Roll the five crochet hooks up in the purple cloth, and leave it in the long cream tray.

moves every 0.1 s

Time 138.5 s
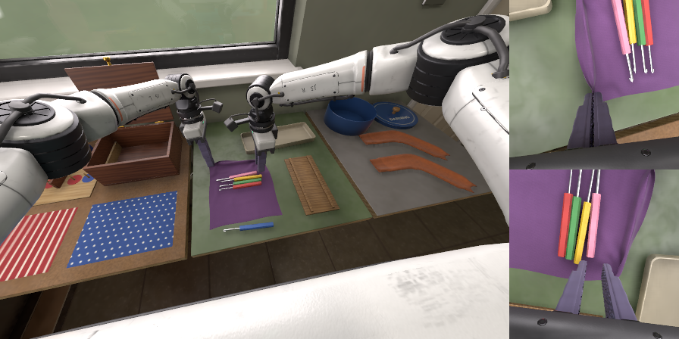C552 R505618344501600499479501598024e568524311 L460621346513598484516482403002e430538290 E490552

R502505501500500500503
R501505500
R501504500
hold
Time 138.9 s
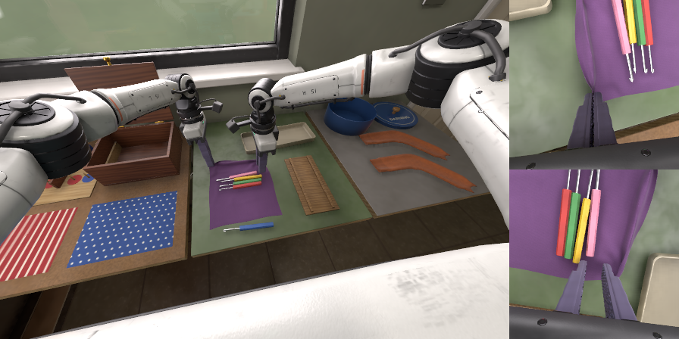C552 R506620345501600499479501598027e569525311 L460621346513598484516482403002e430538290 E490552

R500501500500500500495
hold
hold
hold
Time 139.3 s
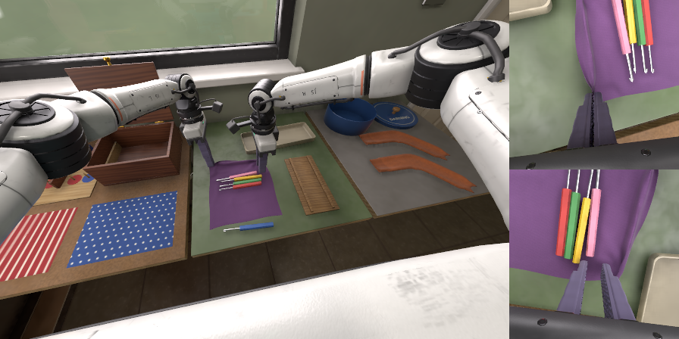C552 R506620345501600499479501598022e569525311 L460621346513598484516482403002e430538290 E490552

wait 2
R500501500
R500502500
R499504501
R499505501
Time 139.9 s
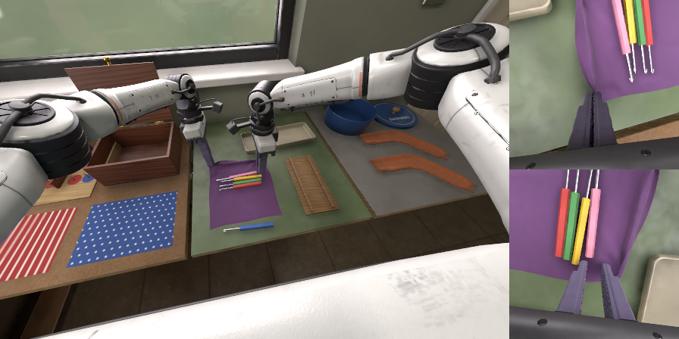C552 R506621345501600499479502598022e568525311 L460621346513598484516482403002e430539290 E490552

R499505501
R499504501500500501500
R500502500
R501500499
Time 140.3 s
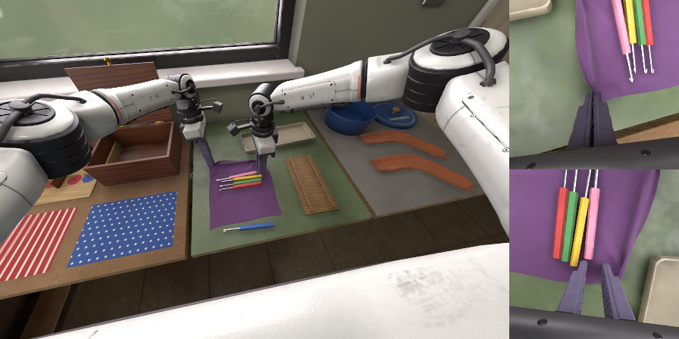C552 R506623345501600499479501598022e568527311 L460621346513598484516482403002e430538290 E490552

R501500498
R501500497
R501500496
R501500496
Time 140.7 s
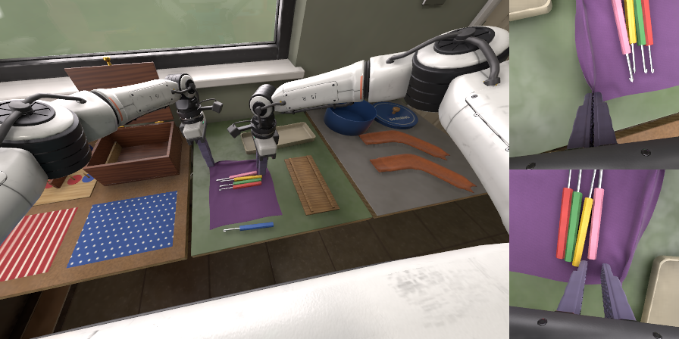C552 R506623344501600499479501598022e569526311 L460621346513598484516482403002e430538290 E490552

R501500495
R501500495
R501500496
R500500496
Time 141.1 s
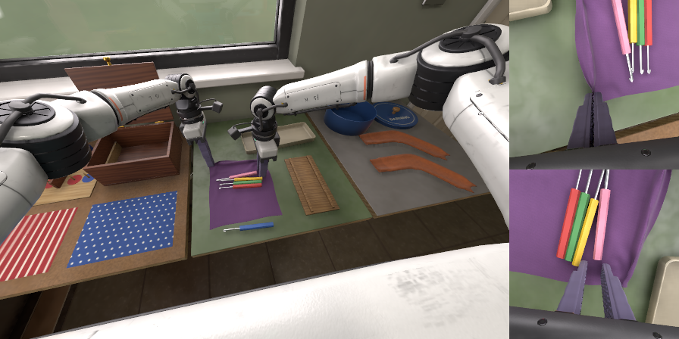C552 R507623342501600499479501598022e570526311 L460621346513598484516482403002e430538290 E490552

R500500497
hold
R499500500
R497500501
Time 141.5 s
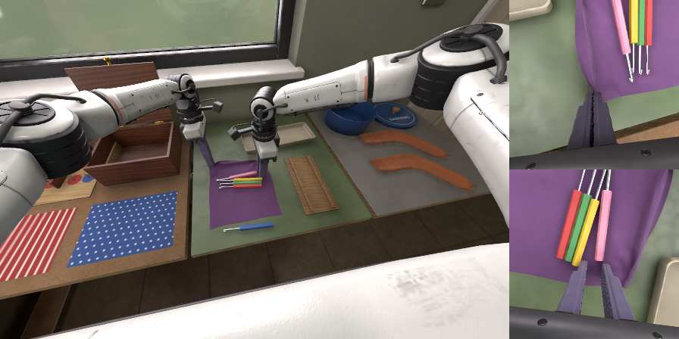C552 R506623341501600499479501598022e570525311 L460621346513598484516482403002e430538290 E490552

R497500501
R497500502
R496500502
R496500501
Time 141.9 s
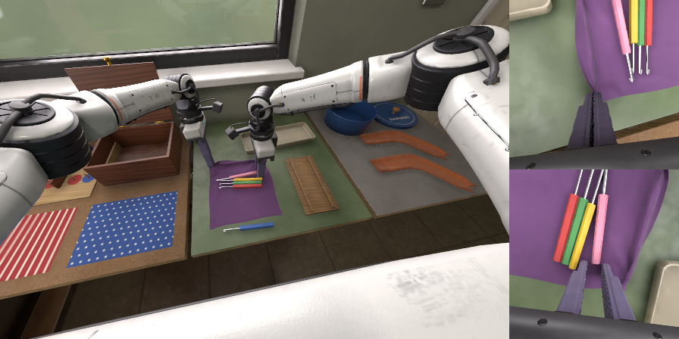C552 R505623342501600499479501598022e569526311 L460621346513598484516482403002e430538290 E490552

R496499499
R495499499
R494500499
R494501499
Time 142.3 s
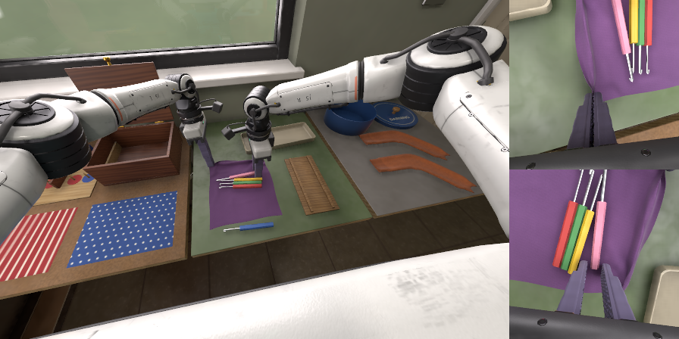C552 R502623342501600499479501598022e567526311 L460621346513598484516482403002e430539290 E490552

R495500499
R496500499
R497500499
R498500499
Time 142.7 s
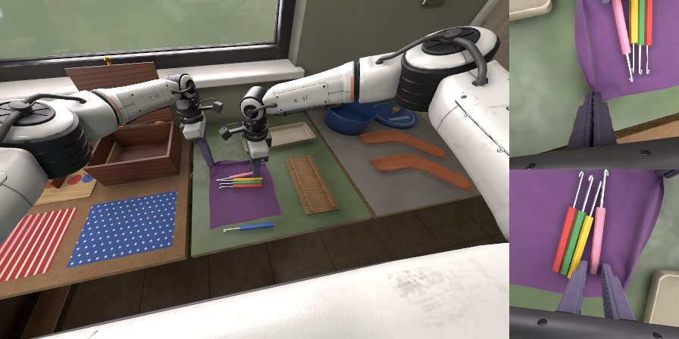C552 R501623341501600499479501598022e565526312 L460621346513598484516482403002e430538290 E490552

hold
R499500500
hold
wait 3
R500501500500499500500
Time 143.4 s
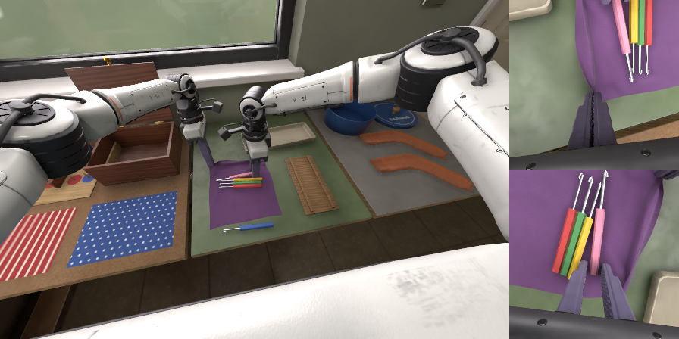C552 R500623341501600499479501598022e565526312 L460621346513598484516482403002e430538290 E490552

hold
R500501500500499499500
R500501500500499499493
hold
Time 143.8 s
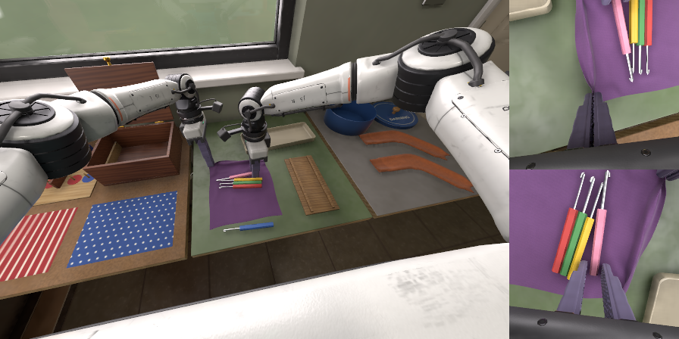C552 R500623341501600499477502597022e564527312 L460621346513598484516482403002e430538290 E490552

hold
hold
hold
hold
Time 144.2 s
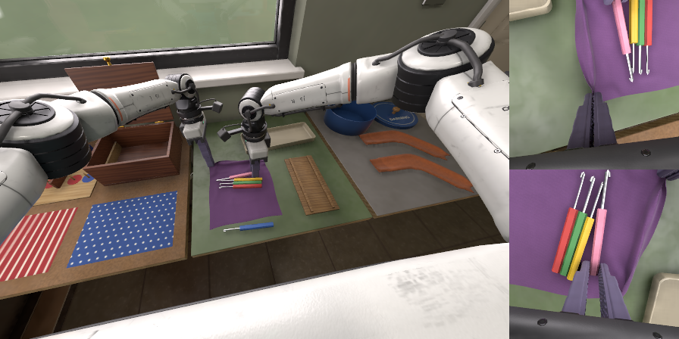C552 R500623341501600499477502597015e564527312 L460621346513598484516482403002e430538290 E490552

R500500500500500500494
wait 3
R500500500500500500496
hold
hold
R500497500
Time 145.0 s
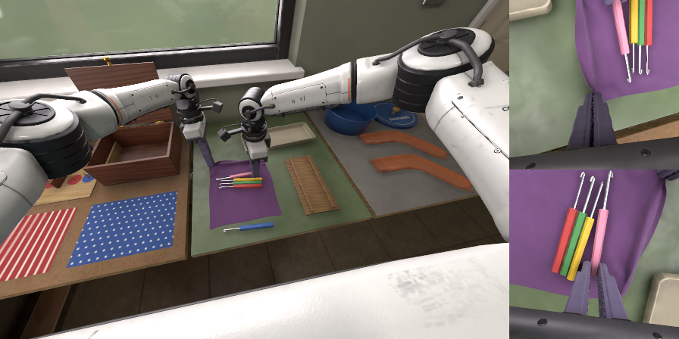C552 R500623341501600499477502597012e564527312 L460621346513598484516482403002e430538290 E490552

R500494500
R500490499
R500488499
R499490499
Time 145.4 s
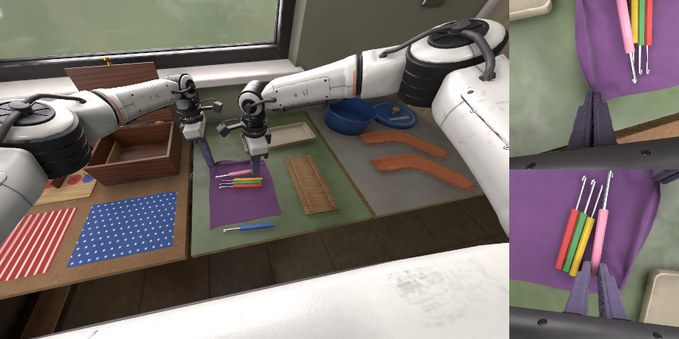C552 R500619341501600499478501597012e565524311 L460621346513598484516482403002e430538290 E490552

R499493497e500492499
R499495493
R498496489
R498499483
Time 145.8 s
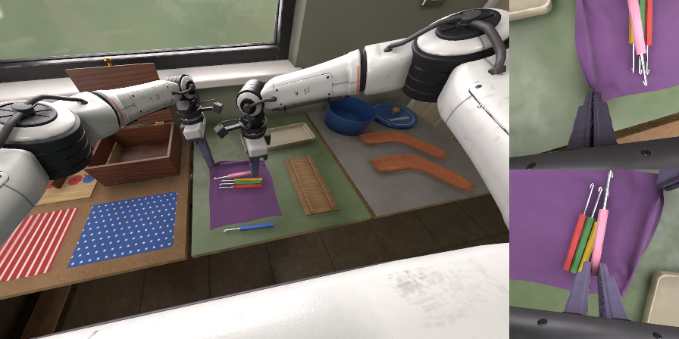C552 R499617337501600499477501597012e565522311 L460621346513598484516482403002e430539290 E490552

R498500480
R499500482
R499500487
R499500493
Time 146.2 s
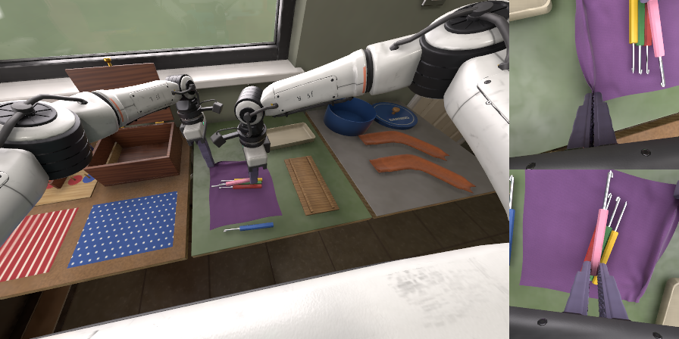C552 R499617330501600499477501597012e566521311 L460621346513598484516482403002e430539290 E490552

R500500498
hold
hold
R499500496
R497501491
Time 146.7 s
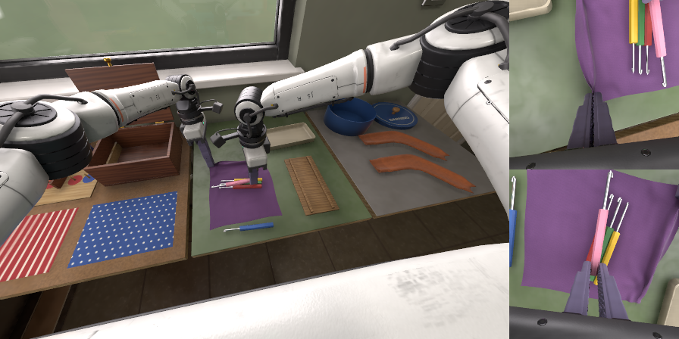C552 R499617329501600499478502597012e566520311 L460621346513598484516482403002e430539290 E490552

R495501486501501501500
R494502483500502501500
R494503484
R494503487500501500500
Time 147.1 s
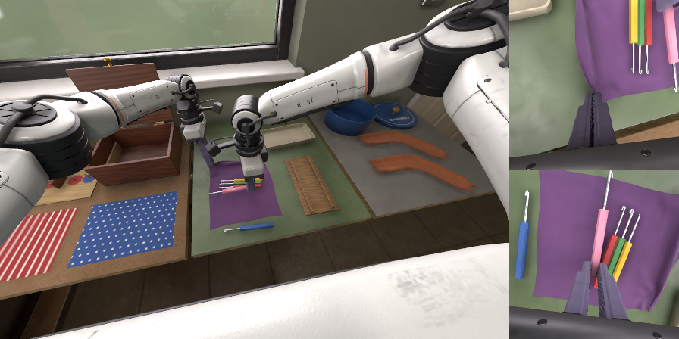C552 R496618322501600499479501598012e565520311 L460621346513598484516482403002e430539290 E490552

R496504492
R497505496
R498507498
R498509499
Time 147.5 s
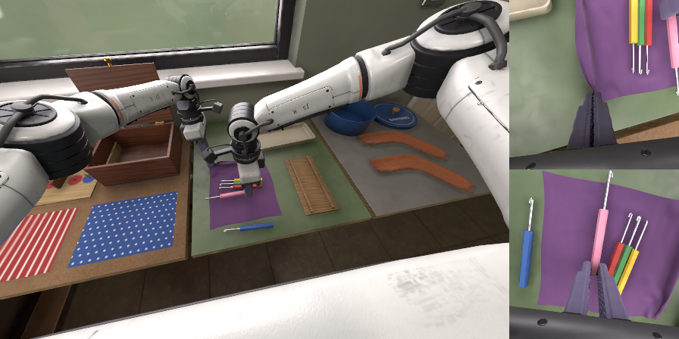C552 R495621320501600499480501598012e563521311 L460621346513598484516482403002e430539290 E490552

R499508499
R499505499
R499502500
R500501501
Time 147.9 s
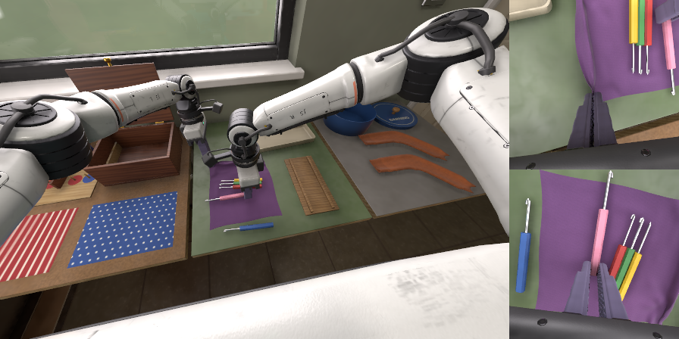C552 R494623320501600499480501598012e562522311 L460621346513598484516482403002e430539290 E490552

R500500502
R500500504
R499500505
R499500505
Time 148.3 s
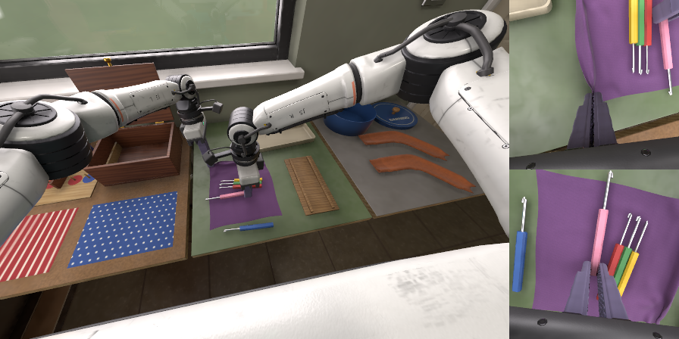C552 R494623321501600499480501598012e562523311 L460621346513598484516482403002e430539290 E490552

R499499505
R498499506
R498500506
R498500506
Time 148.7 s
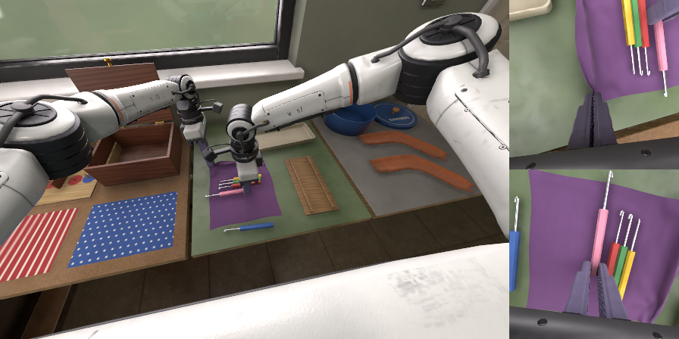C552 R494623324501600499480501598012e562523311 L460621346513598484516482403002e430539290 E490552

R499500506
R500501507
R500501507
R499500506
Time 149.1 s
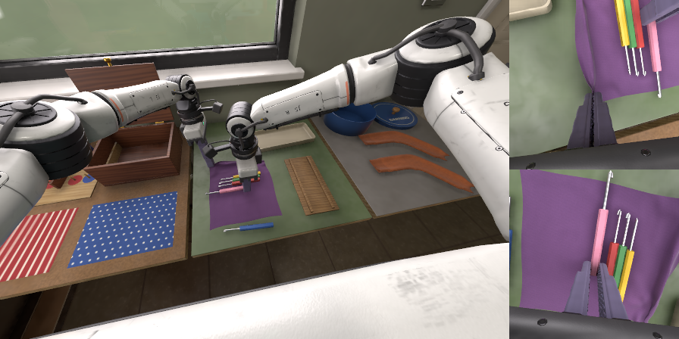C552 R493623327501600499480501598012e561524311 L460621346513598484516482403002e430539290 E490552

R499499504
R499500503
R500500503
hold
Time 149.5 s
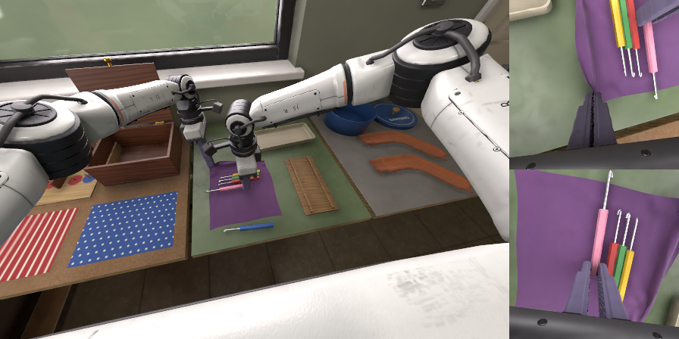C552 R493623328501600499480501598012e561525311 L460621346513598484516482403002e430539290 E490552

R501499499
R502498497e500495499
hold
hold
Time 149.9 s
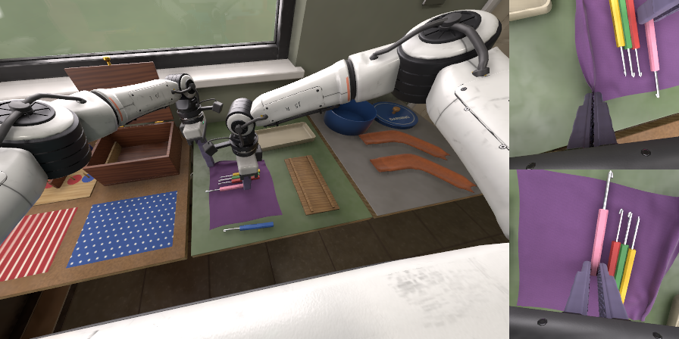C552 R493620336501600499479501598012e561521321 L460619354513598484517482403002e430536298 E490552

hold
hold
R501495501
R503490502
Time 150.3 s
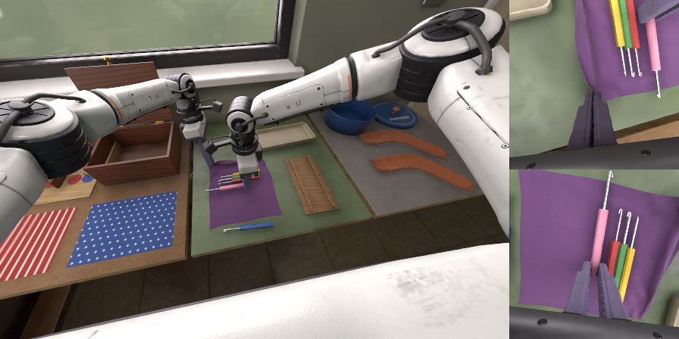C552 R494618336501600499479501598012e561520321 L460618354513598484517482403002e430536298 E490552

R505487503
R505488504
R506492507
R508498511
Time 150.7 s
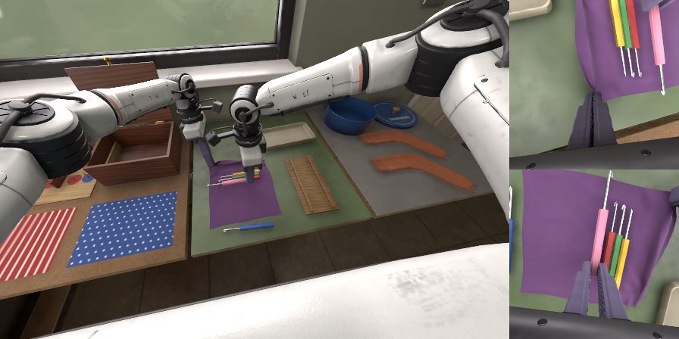C552 R496614339501600499478501598012e564518320 L460618354513598484517482403002e430536298 E490552

R510500514
R510501516
R509500517
R509500516
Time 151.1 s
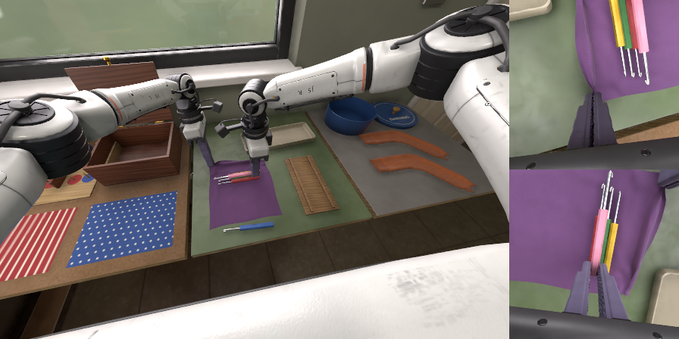C552 R500614346501600499479501598012e567519320 L460618354513598484517482403002e430536298 E490552

R507500513
R505500508
R502501504
hold
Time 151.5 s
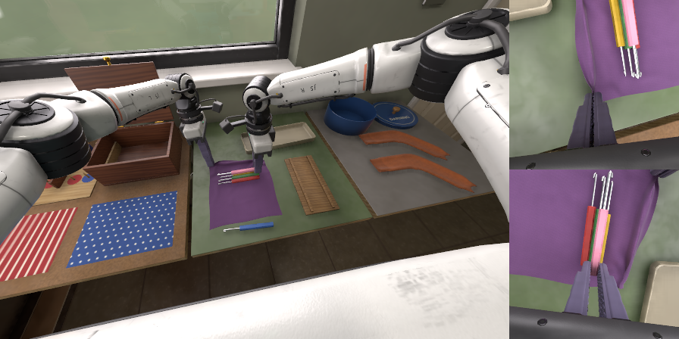C552 R502615349501600499479501598012e568520320 L460618354513598484517482403002e430536298 E490552

R500501500
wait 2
R500501500
R500502500
R500503501
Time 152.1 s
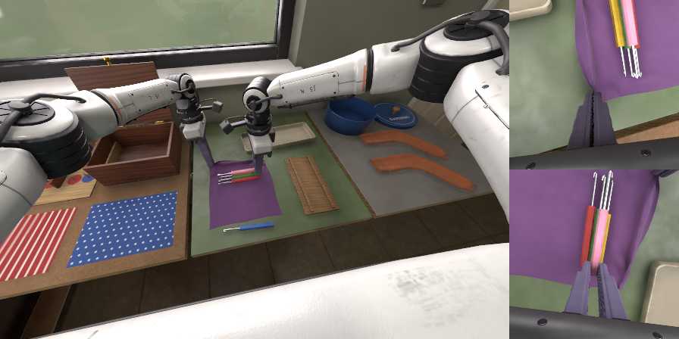C552 R502615349501600499479501598012e568520320 L460618354513598484517482403002e430536298 E490552

R499503501
R499504501
R500505501
R501504500
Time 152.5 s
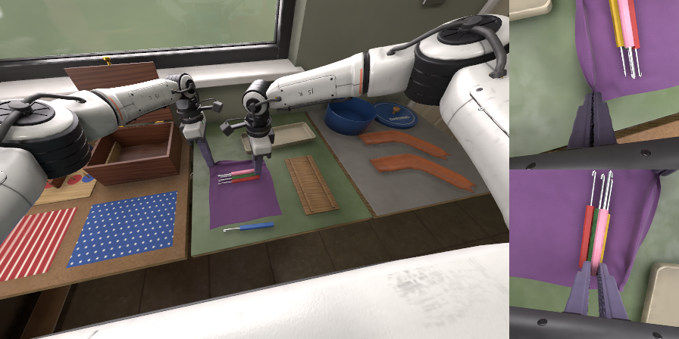C552 R502617350501600499479501598012e567522321 L460618354513598484517482403002e430536298 E490552

R500502500
R500501500
hold
hold
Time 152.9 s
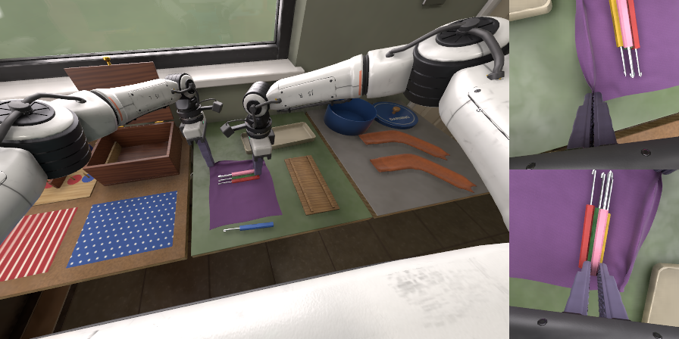C552 R502618350501600499479501598012e567522321 L460618354513598484517482403002e430536298 E490552

R500500500499500499515
R500499500499500499504
hold
hold
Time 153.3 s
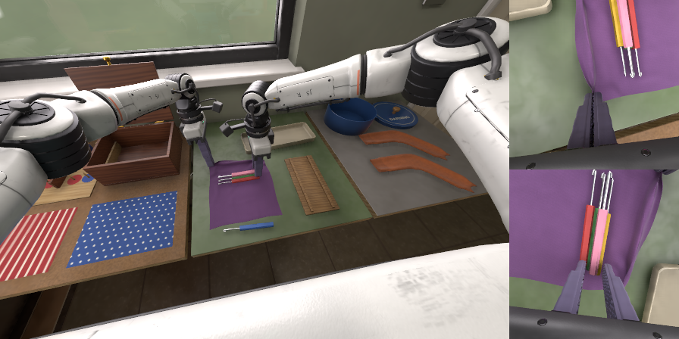C552 R502618350502600498479502598027e567522321 L460618354513598484517482403002e430536298 E490552

hold
R500499500500500500494
R500494500
R499489499
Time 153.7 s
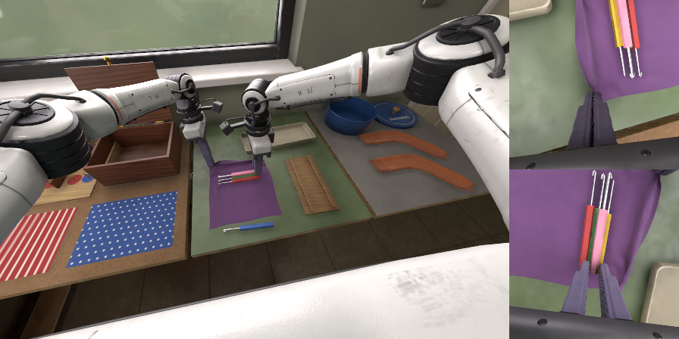C552 R502616350502600498479502598016e567521321 L460618354513598484517482403002e430536298 E490552

R499486499
R499486499
R499492499500500500504
hold
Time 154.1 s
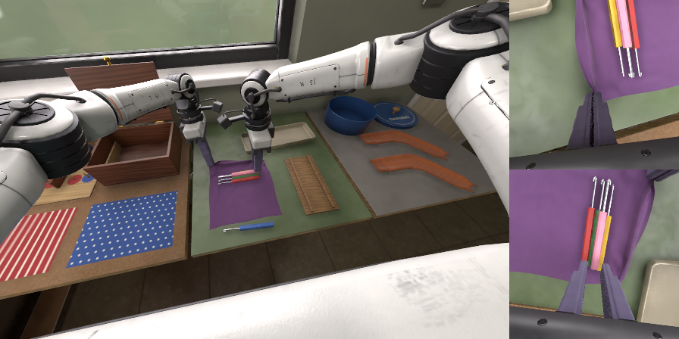C552 R502611349501600499479502598021e568519320 L460618354513598484517482403002e430536298 E490552

R500500500500500500497
hold
hold
hold
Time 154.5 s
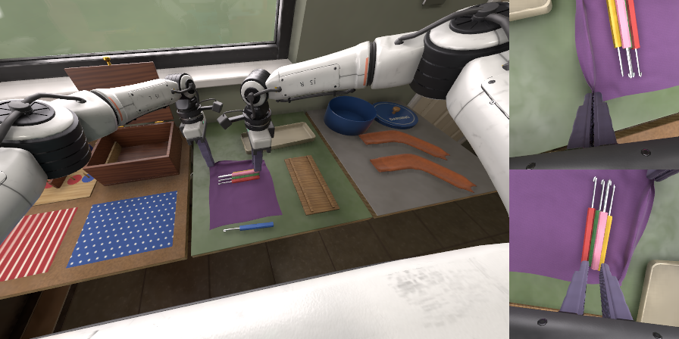C552 R502611349501600499479502598018e568519320 L460618354513598484517482403002e430536298 E490552

hold
hold
R500499495
R500499489500500500505
R500497482e503491498
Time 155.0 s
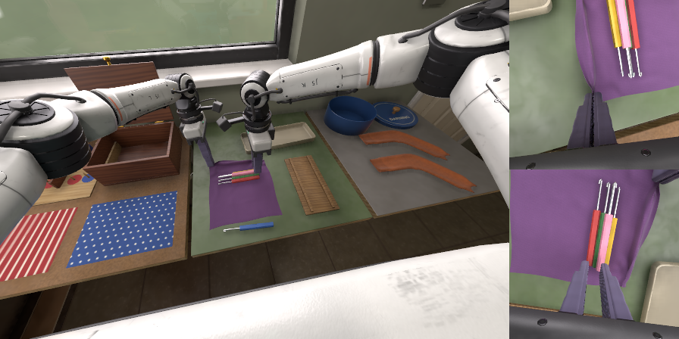C552 R502611346501600499479501598018e568518320 L460618354513598484517482403002e430536298 E490552

R499496475500501500508
R498496470500502500500
R499497467
R499497468499501500500
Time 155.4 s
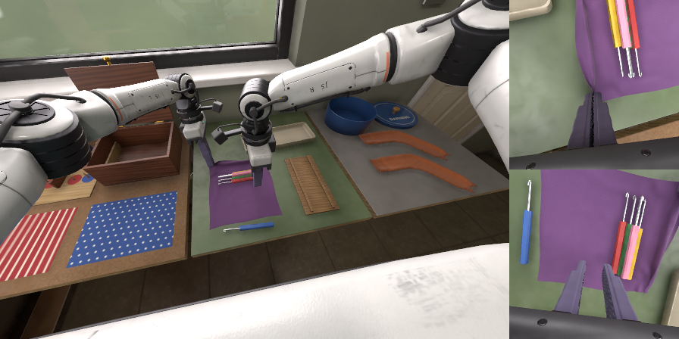C552 R501609332501600499480501598026e570513319 L460618354513598484517482403002e430536298 E490552

R498498471499502500500
R499499473
R499501474500501500505
R500503474500502500500
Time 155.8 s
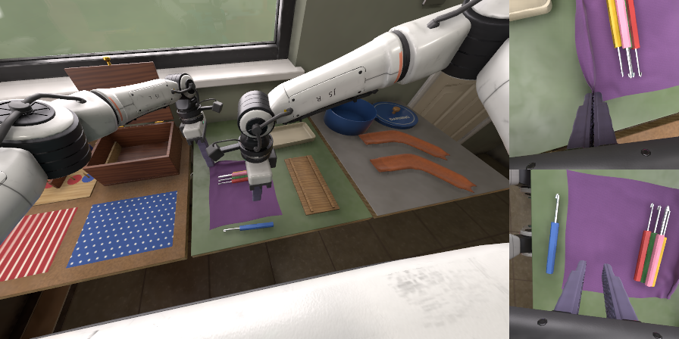C552 R501609322501600499483501598026e570511318 L460618354513598484517482403002e430536298 E490552

R501504473499502500500e496494499
R501504474499501500497
R501505475500501500500
R500506477500502500500
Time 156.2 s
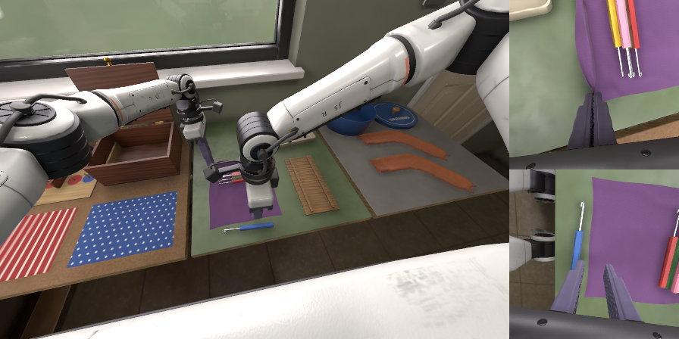C552 R502614300501600499487501599031e568511308 L460621346513598484516482403002e430539290 E490552

R500506480499502500507
R500507484
R500507489
R500509493
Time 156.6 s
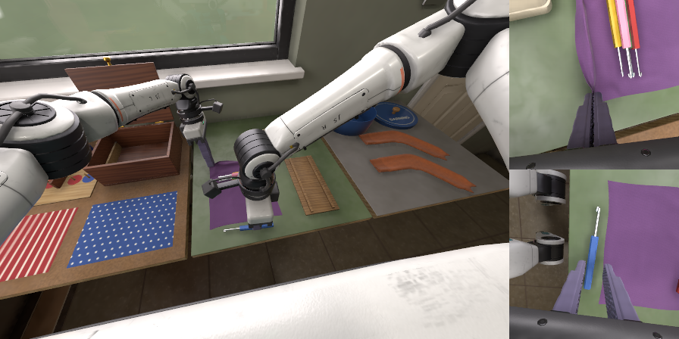C552 R501617294501600498488502599028e566512309 L460621346513598484516482403002e430539290 E490552

R500510495
R500507498
hold
hold
hold
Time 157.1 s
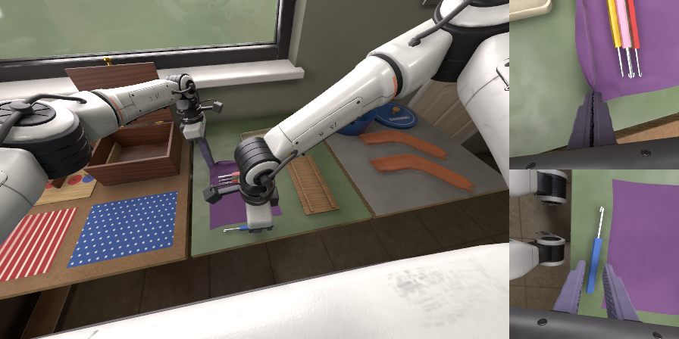C552 R501619293501600498488502599028e565514309 L460621346513598484516482403002e430539290 E490552

R499502500
R500505500501500500503
R500507499
R500508499
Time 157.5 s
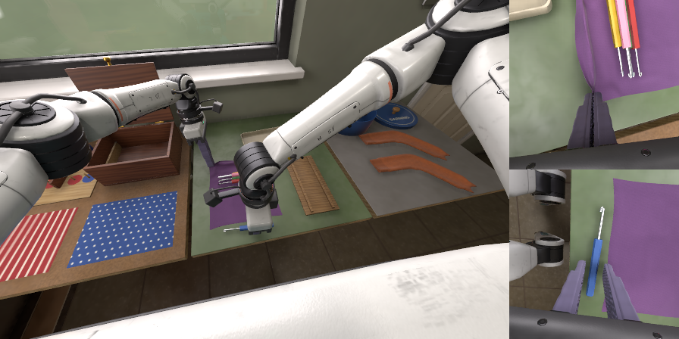C552 R501621293501600499488501599028e564515310 L460621346513598484516482403002e430539290 E490552

R500508500
R500506500500500500497
R500503500
hold
